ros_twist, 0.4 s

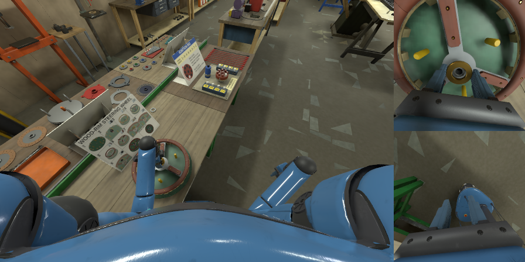R 272 -442 100, 0 0 -100, -94 -34 0, 40. L 389 219 90, 0 0 -100, 98 22 0, 57. Base. Camera 101 -2 848, 55 -1 -83, -2 -100 0

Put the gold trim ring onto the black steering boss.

right_twist: {linear: {x: 0.000, y: 0.000, z: 0.000}, angular: {x: 0.00, y: 0.00, z: 0.00}}
right_gripper: {position: 0.040}
left_twist: {linear: {x: 0.001, y: -0.003, z: -0.005}, angular: {x: 0.00, y: 0.00, z: 0.00}}
left_gripper: {position: 0.047}
cmd_vel: {linear: {x: 0.000, y: 0.000}, angular: {z: 0.000}}
